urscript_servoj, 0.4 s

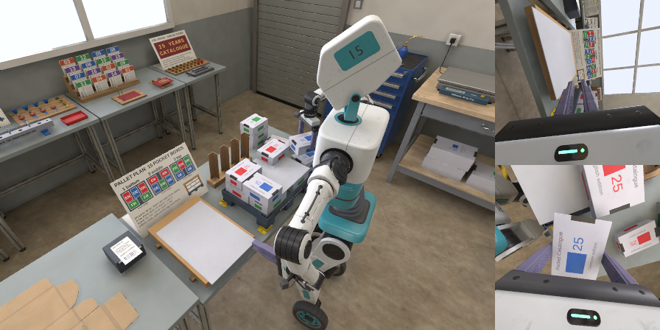R joints 107 74 -109 140 -89 86 14, 292 -274 228, -1 -1 -100, 78 -63 0, 111. L joints -45 92 -58 115 80 89 -115, 236 402 155, 97 -19 -18, 17 -3 98, 19. Torso joints 385. Base. Camera -64 998 1122, 38 -67 -64, -87 -50 0
servoj([1.8707, 1.2859, -1.9023, 2.4440, -1.5461, 1.4961, 0.2513]) # right
rq_move(35) # right
servoj([-0.7790, 1.6035, -1.0191, 2.0031, 1.3917, 1.5446, -2.0094]) # left
rq_move(217) # left
set_torso([0.385])
set_base([0.000, 0.000, 0.0000])

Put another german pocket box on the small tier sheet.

servoj([1.9259, 1.1304, -1.8092, 2.4305, -1.4134, 1.5161, 0.6699]) # right
rq_move(55) # right
servoj([-0.7783, 1.6016, -1.0189, 2.0005, 1.3905, 1.5438, -2.0080]) # left
set_base([0.000, 0.000, 0.0005])
